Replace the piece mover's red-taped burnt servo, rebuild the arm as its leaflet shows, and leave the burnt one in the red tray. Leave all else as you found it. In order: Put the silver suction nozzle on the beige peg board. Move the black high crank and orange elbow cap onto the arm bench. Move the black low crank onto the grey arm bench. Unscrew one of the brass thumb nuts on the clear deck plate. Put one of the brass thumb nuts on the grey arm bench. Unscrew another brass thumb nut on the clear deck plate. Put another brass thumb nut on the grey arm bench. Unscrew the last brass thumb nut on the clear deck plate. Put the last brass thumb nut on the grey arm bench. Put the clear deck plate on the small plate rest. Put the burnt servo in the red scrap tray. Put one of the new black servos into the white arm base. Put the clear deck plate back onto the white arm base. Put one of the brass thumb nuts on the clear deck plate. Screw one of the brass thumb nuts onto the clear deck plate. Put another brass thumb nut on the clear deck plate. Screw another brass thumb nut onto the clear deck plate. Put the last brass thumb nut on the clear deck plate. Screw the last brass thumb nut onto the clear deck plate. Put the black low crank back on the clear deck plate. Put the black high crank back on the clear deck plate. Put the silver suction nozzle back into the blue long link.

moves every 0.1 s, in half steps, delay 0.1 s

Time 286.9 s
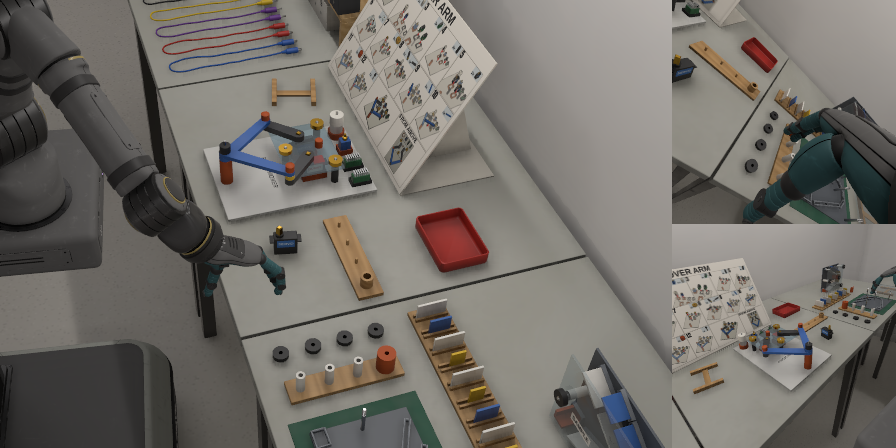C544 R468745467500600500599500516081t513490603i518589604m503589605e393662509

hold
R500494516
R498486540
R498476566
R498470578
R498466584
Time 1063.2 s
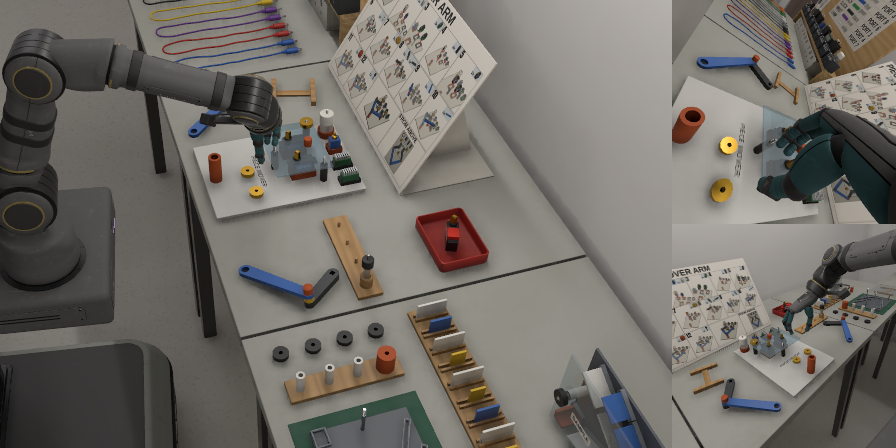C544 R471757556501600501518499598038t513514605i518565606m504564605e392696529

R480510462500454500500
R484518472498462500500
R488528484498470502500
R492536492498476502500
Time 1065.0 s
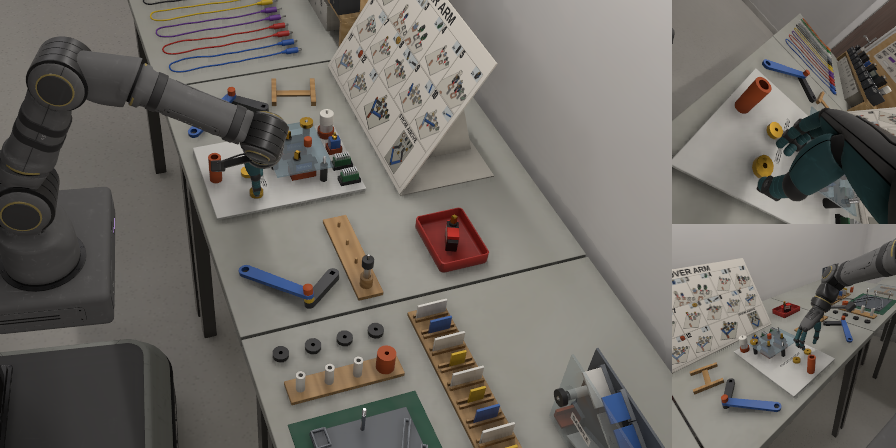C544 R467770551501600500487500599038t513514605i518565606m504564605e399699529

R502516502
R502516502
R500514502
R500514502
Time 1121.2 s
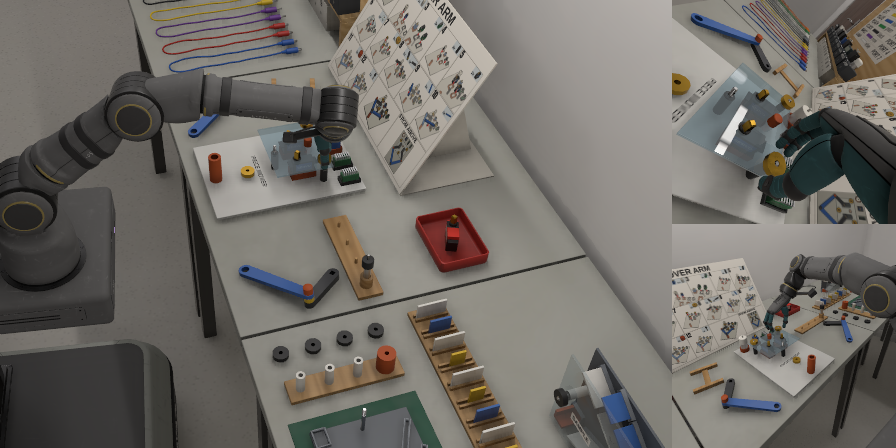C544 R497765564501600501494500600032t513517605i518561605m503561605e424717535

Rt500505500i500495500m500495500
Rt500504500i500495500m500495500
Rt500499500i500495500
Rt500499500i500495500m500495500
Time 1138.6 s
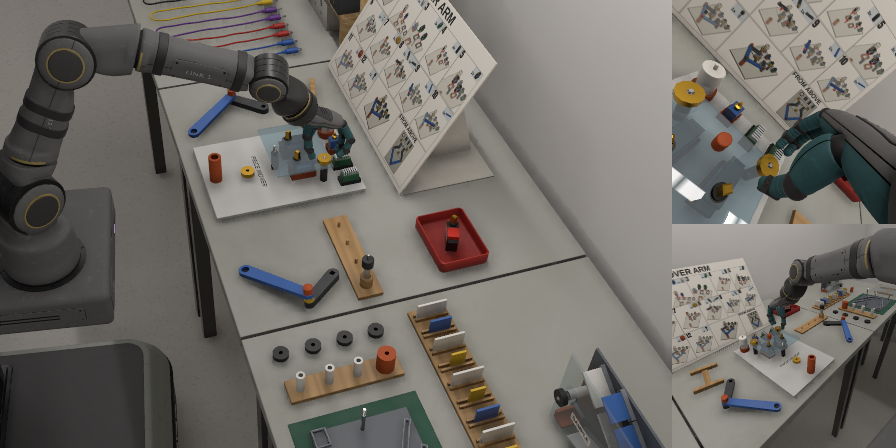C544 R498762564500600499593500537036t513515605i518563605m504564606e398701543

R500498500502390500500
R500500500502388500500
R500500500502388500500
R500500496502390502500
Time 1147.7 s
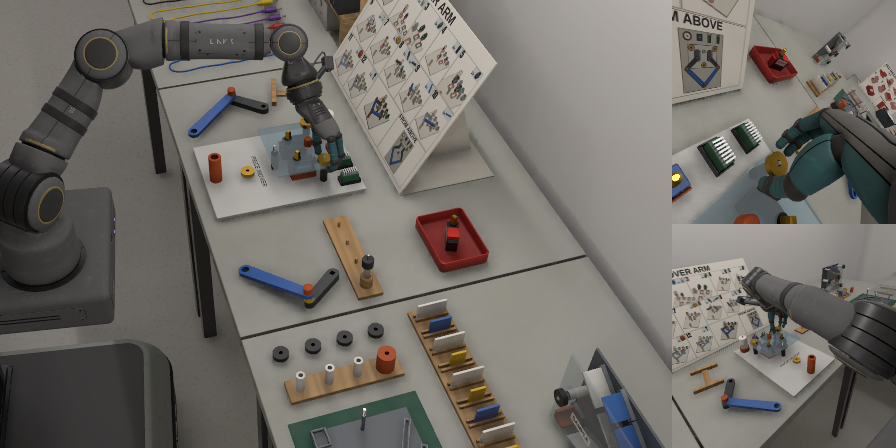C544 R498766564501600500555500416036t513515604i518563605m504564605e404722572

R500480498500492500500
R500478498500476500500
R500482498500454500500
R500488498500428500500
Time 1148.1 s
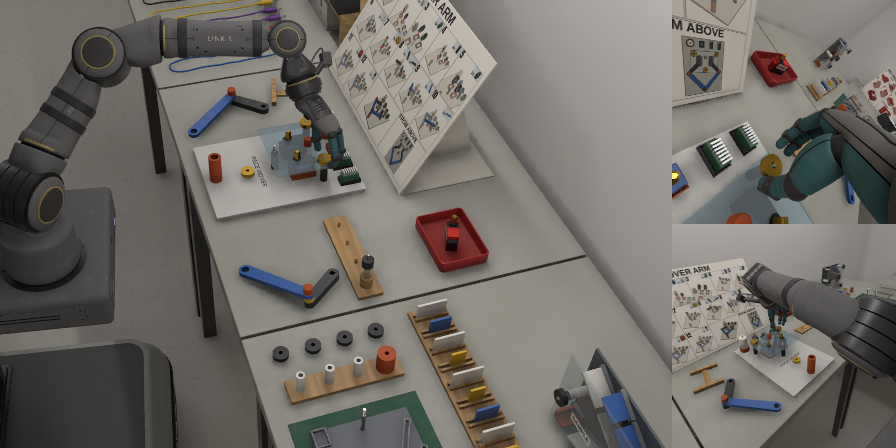C544 R498763564501600501560500420036t513515604i518563605m504564605e403721571

R500494498498410500500
R500496500498398500500
R498498500498392500500
R498498500500390500500
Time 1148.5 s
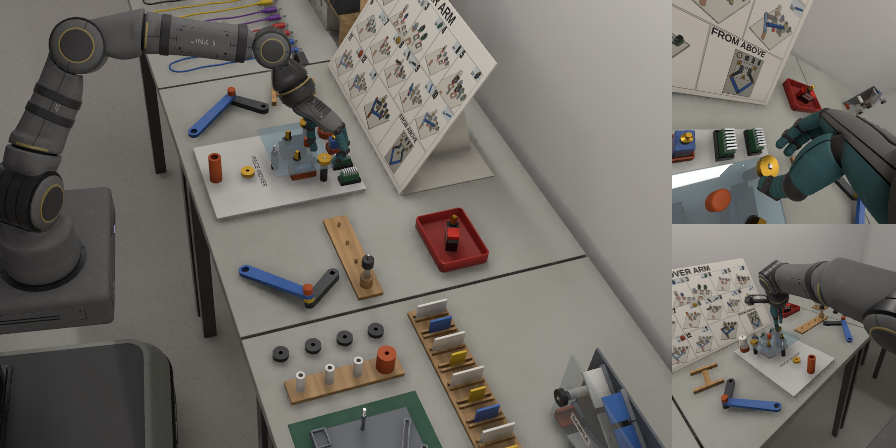C544 R498762564500600500589500454036t513515604i518563605m504564605e396711566

R498500500500390500500
R500498500502390498500
R500496498502390498500
R502494498502390498500
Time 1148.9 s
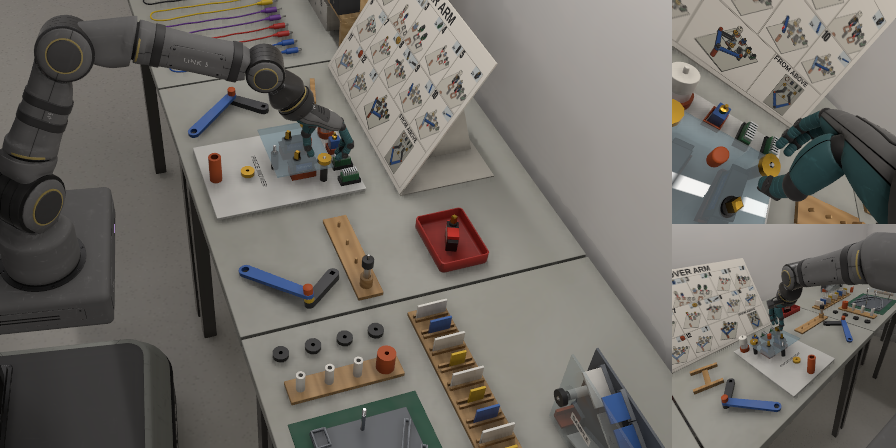C544 R498763564499600500599501511036t513515604i518563605m504564605e395702550

R502494498502390498500
R500496498502390498500e554516466
R500498498502390498500
R500498500502390500500
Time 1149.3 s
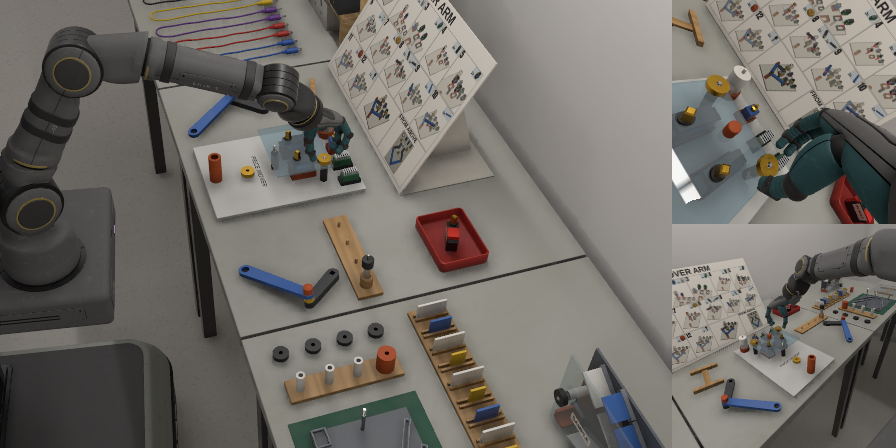C544 R497762564500600499578501563036t513515604i518563605m504564605e401701541

R500500500502388500500
R500500498502388502500
R500500498502396502500
R500500496502412502500
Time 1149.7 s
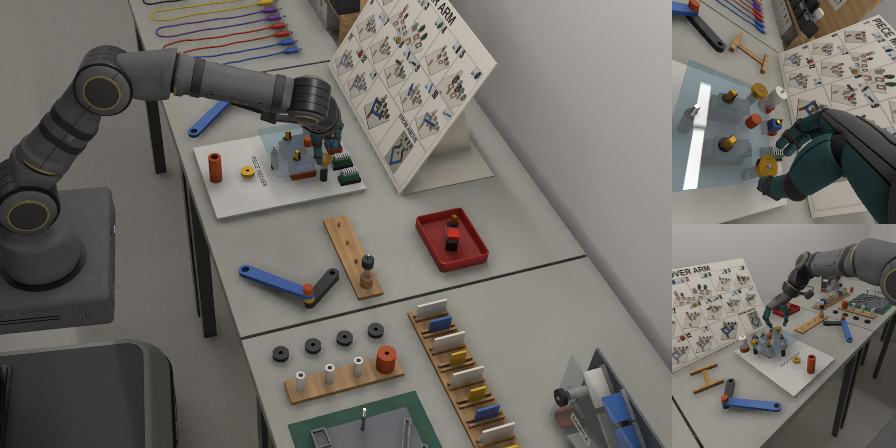C544 R498762564501600499523500597036t513515604i518563605m504564605e416710537

R498504496502434500500
R498512496
R498518498
R500520500500494502500
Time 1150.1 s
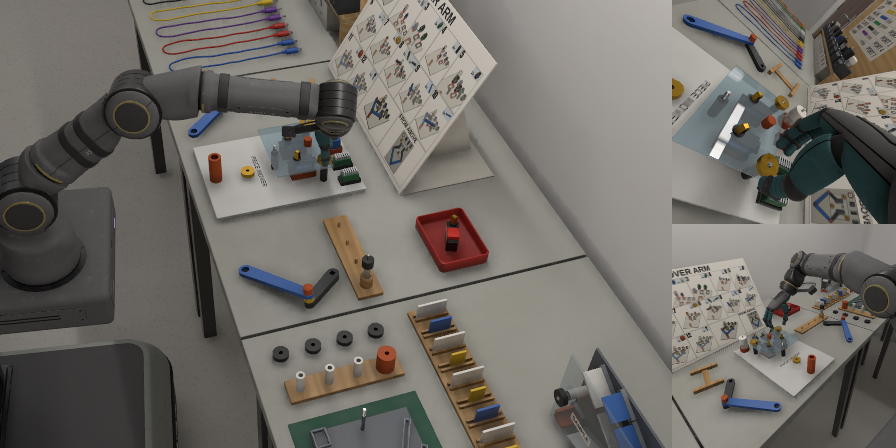C544 R497763564501600500496500600036t513515604i518563605m504564605e423717536

R502518500
hold
hold
hold
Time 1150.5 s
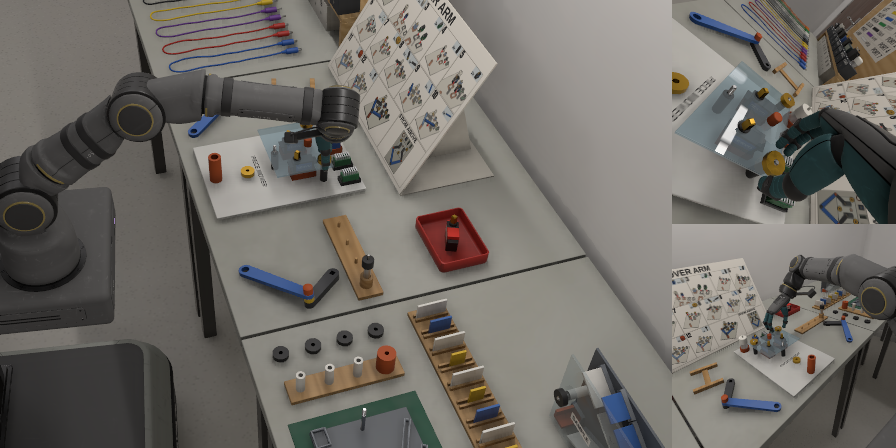C544 R498765564500600500494500600036t513515604i518563605m504564605e424718536

hold
Rt500503500i500499500m500498500
Rt500506500i500496500m500495500
hold
Rt500505500i500497501m500496500
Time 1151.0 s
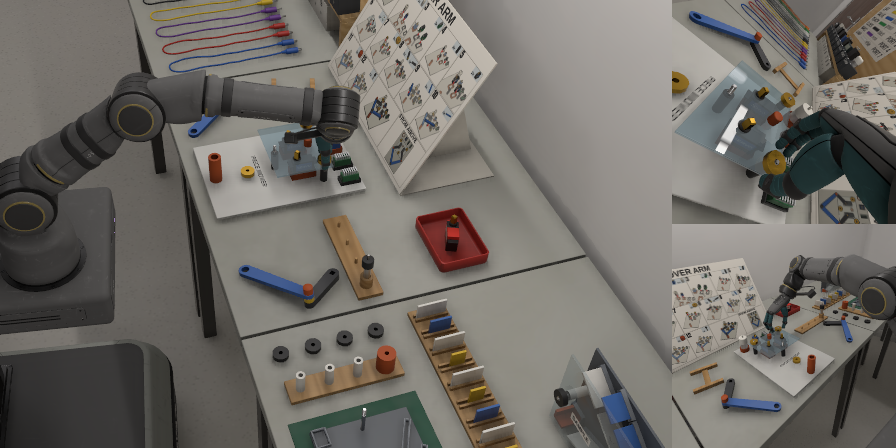C544 R498766564500600500494500600031t513518604i518561605m504561605e424718536

Rt500504500i500497501m500496500
Rt500504500i500496500m500496500
Rt500499500i500494500m500496500
Ri500494500m500496500
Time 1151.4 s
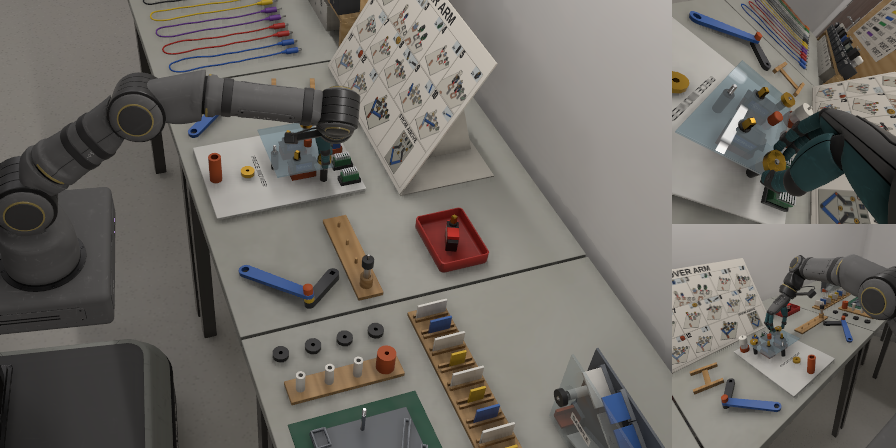C544 R498766564500600500494500600023t513521605i518557605m504556605e424718536

Ri499500500m500496500
Ri500501500m500496501
Rm500495500
Rt500506499i500494499m500499499
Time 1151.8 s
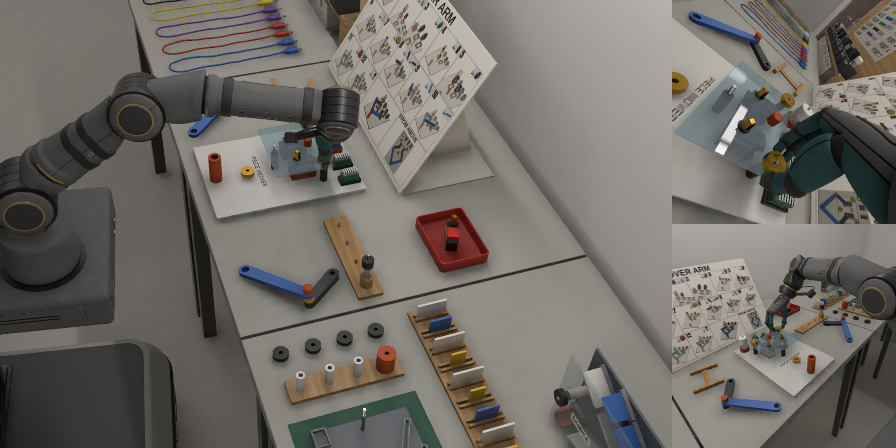C544 R498766564500600500494500600023t513519605i518556606m504553606e424718536

Rt500510498i500491498m500498498
Rt500509498i500493498m500499498
Rt500509498i499493498m500497499
R500498498500502500500t501511498i499492498
R500498498500514500500m500496499
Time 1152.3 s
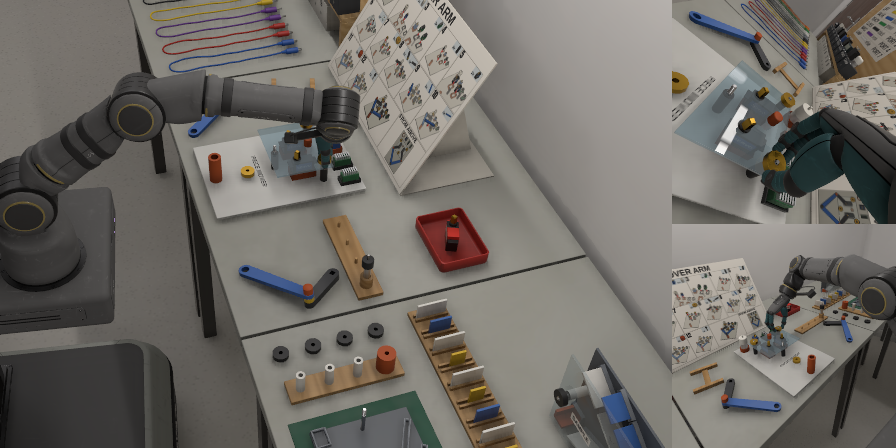C544 R498766564500600500494500600019t513521604i518554605m503552605e424718536

R500498498500530500500
R500498498500548500500
R500498498500558500500
R500500498500564500500
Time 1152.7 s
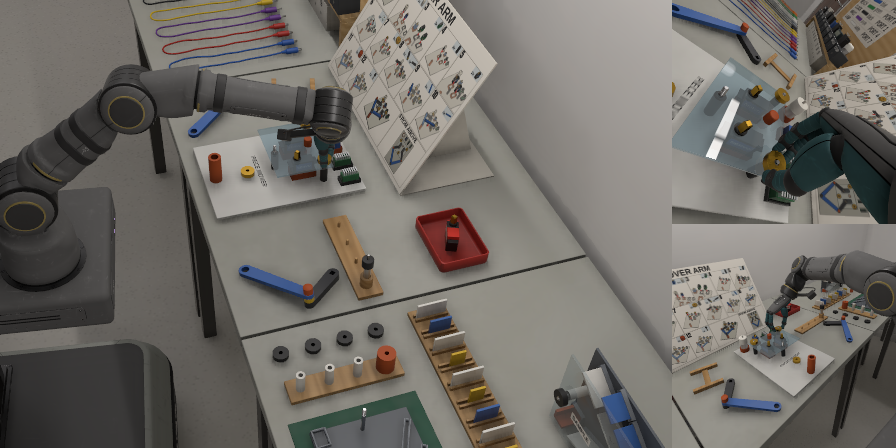C544 R498766564500600500514500599019t513522605i518554606m503552605e419713536

R500500498500566500500
R500500498500568498500
R502500498500568498500
R502500498500568500500e448470518
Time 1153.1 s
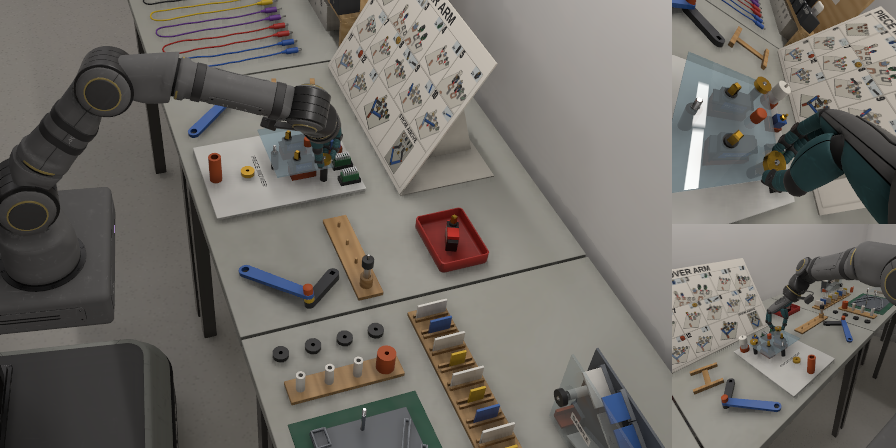C544 R498766564501600500548500588019t513522605i518554606m503552605e411706538

R502498498500568500500
R502498500502568500500t501510497i499491497m500497499
R502498500500568500500t500510497m500497499
R502498498500566500500
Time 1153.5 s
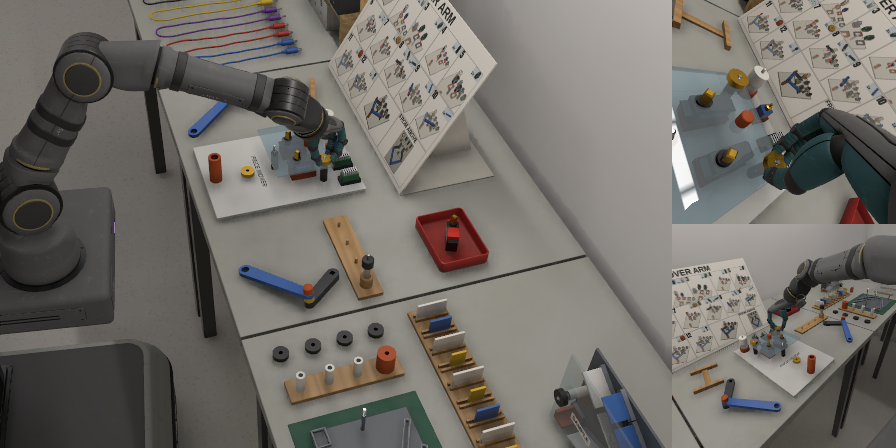C544 R498766564500600500573500569012t513525604i518551605m503549604e405703540

R502496498500566500500
R502498498500566498500t501510497i500493498
R502498498500568498500
R502498498500568498500
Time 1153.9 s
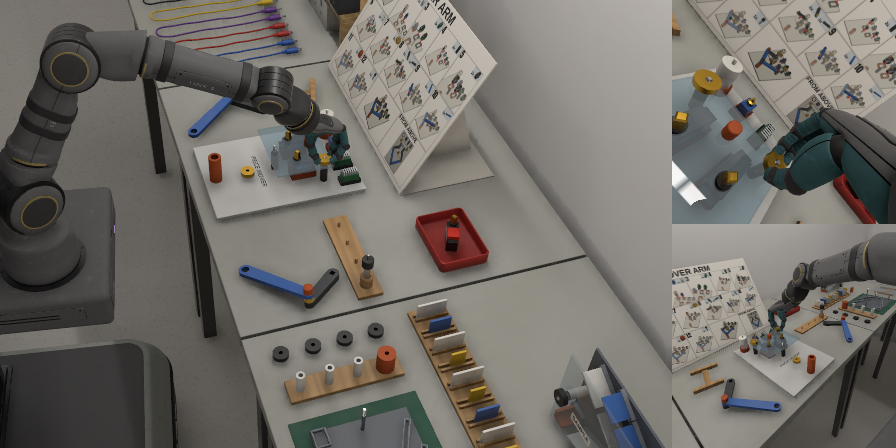C544 R498766564500600500593500536012t512525604i518550605m503549604e398701544

R502498498500568500500
R502498498502568500500
R502498498502568500500e486522568
R502498498500568500500
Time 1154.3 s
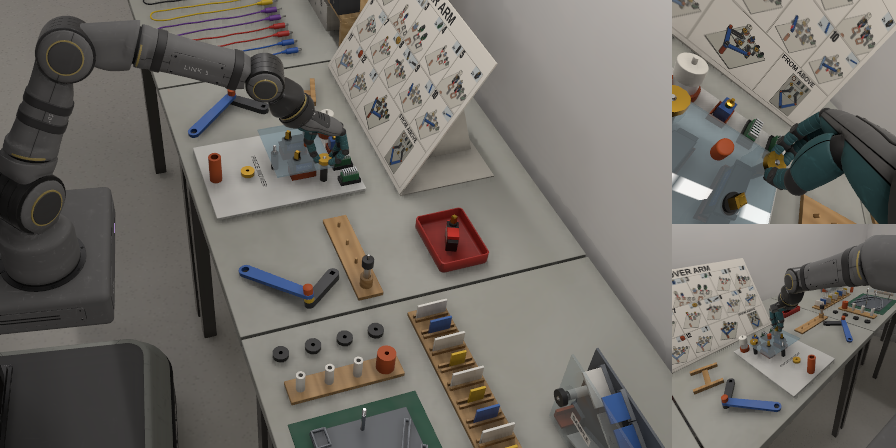C544 R498766564500600501600500501012t512525604i518550605m503549604e396702551

R502498498500568498500
R502498498500568498500t502510498
R500498498500568498500
R500498498500568500500t503512496i499492497
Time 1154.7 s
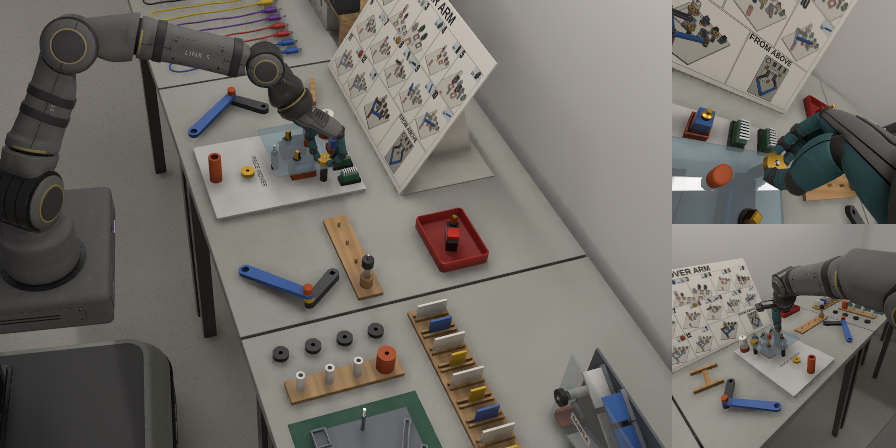C544 R498766564501600501595500470012t512524604i518550605m503549604e395706560

R500498498500568500500t503511497i499494498
R500500498500568500500
R500500498500568500500
R498500498500564500500t502512496i499492497
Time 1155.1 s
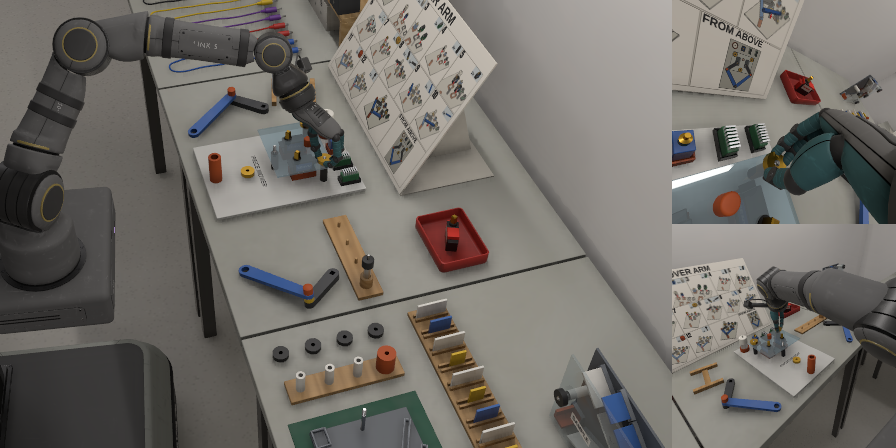C544 R498766564501600501579500438012t513525604i518550605m503549604e397714569

R498500498500560500500t502510497i500493498
R498500498500544500500
hold
hold
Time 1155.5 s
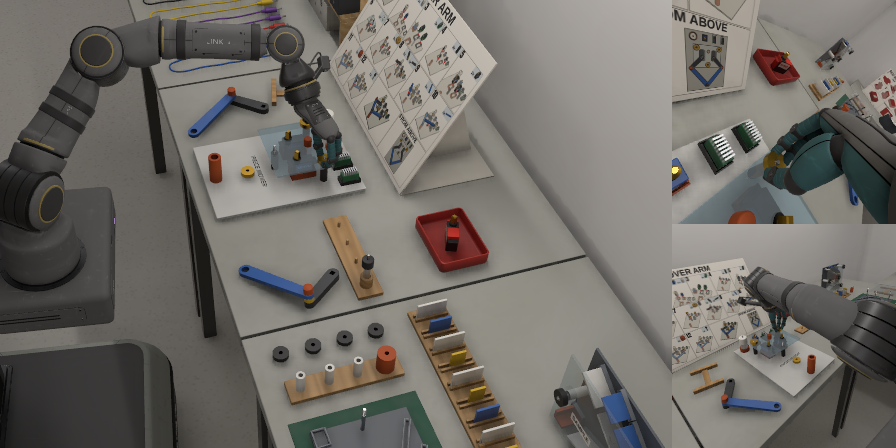C544 R498766564501600500557499418012t513525604i518550605m503549604e402721573

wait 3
Rt501505499i499496499m500499500
Rt500501500i500499500m500499500
Rt500499500i500501500m500501500
Rt500498500i500501500m500502500
Rt500498500i500502500m500503500
Rt500497500i500503500m500503500
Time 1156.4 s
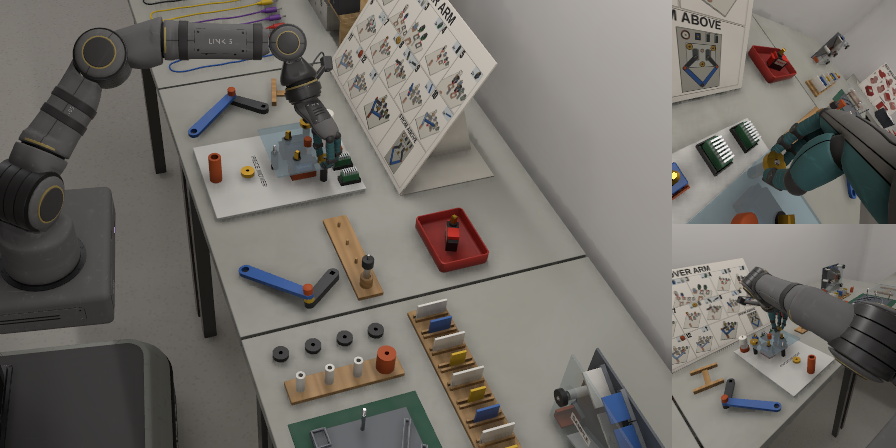C544 R498766564501600500555499416015t513524604i519552606m503551605e403722573

Rt500493500i500510499m500509500
Rt500492500i499511499m500511500
Rt500494500
Rt500497500i499504500
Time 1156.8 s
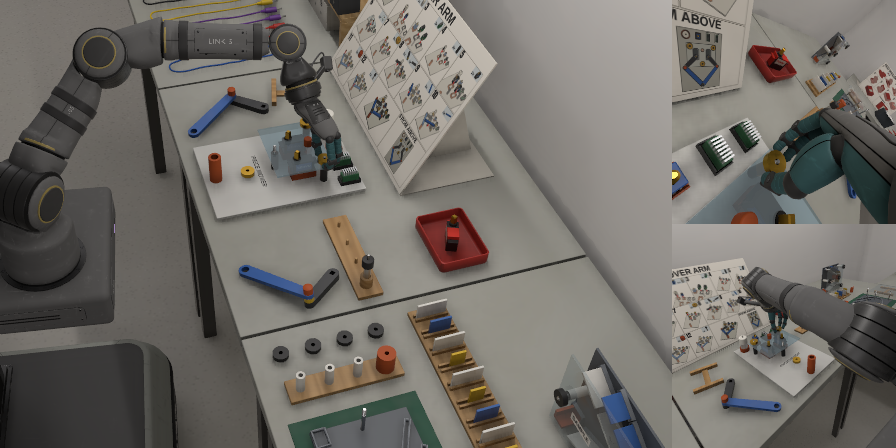C544 R498766564501600500555500416029t513518604i519560605m503558605e403722573

Rm501502500
hold
R502494498
R502486496
R502480496500492500500
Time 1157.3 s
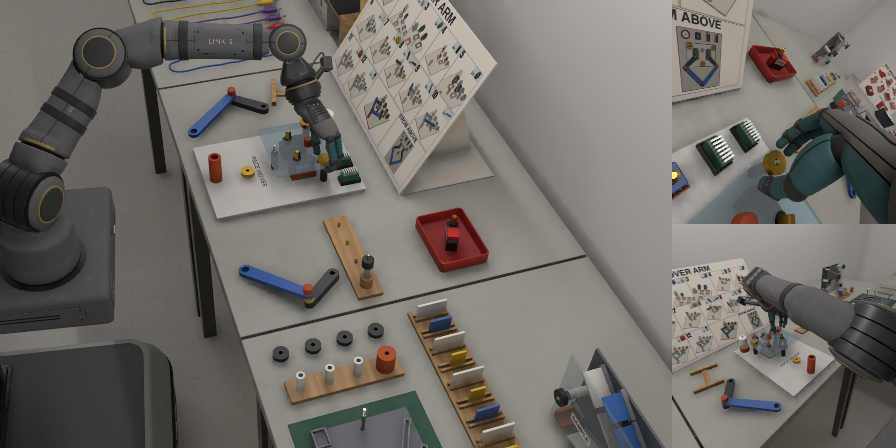C544 R498766564501600500555500416036t513515604i518564605m504564605e403722573

R500478496500478500500
R500480498500454500500
R500488498500428500500
R502494500500408500500
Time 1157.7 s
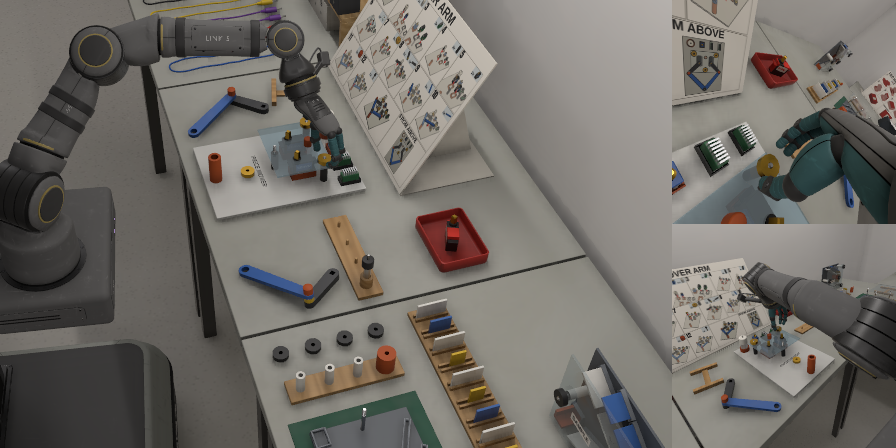C544 R498763564501600500562499422036t513515604i518564605m504564605e401719571

R502498498500398500500
R500500500500392500500
R500500500500392500500
R500500500500390500500
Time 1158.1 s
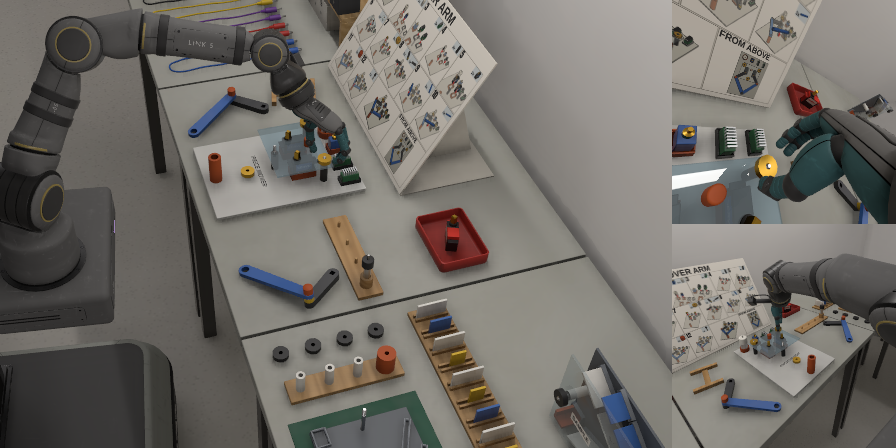C544 R498762564500600501592500461036t513515604i518564605m504564605e395708563

R500498500500390498500
R500494500500390498500e522478416
R500492500500390498500
R500494500500390498500
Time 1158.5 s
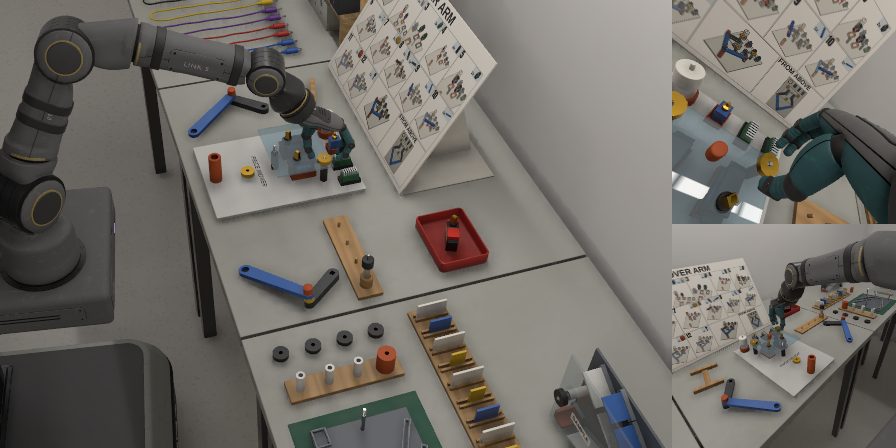C544 R498763564499600500598501518036t513515604i518564605m504564605e396701547

R500496500502390498500
R500498498502388500500
R500500500504388500500
R500500500502388500500
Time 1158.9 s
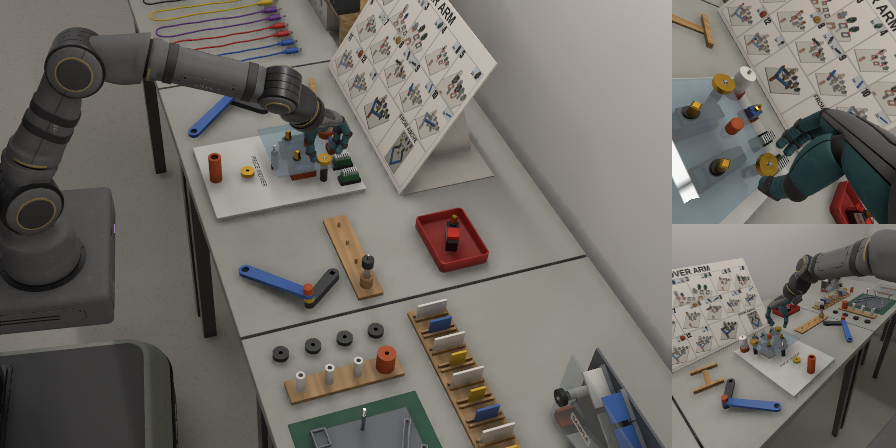C544 R497762564501600499573500568036t513515604i518564605m504564605e403702540

R500502498502390502500
R498500498502396502500
R498502496502412502500
R498504496502434502500
